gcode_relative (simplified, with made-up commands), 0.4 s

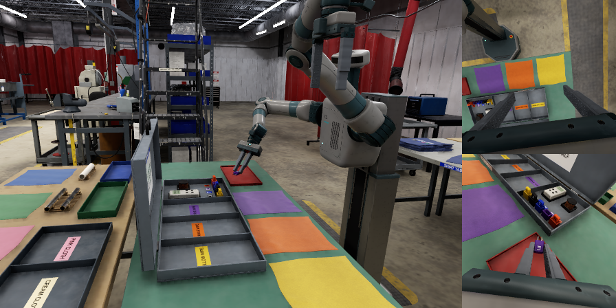R 524 -183 66, 53 43 -73, 70 -70 10, 24. L 459 562 526, 0 0 -100, 0 100 0, 128. Base. Camera 862 1320 537, -19 -95 -24, -98 19 2

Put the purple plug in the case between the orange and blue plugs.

T1 G91 G1 X4.9 Y5.6 Z18.0 A-9.7 B-2.6 C10.0 S20.3
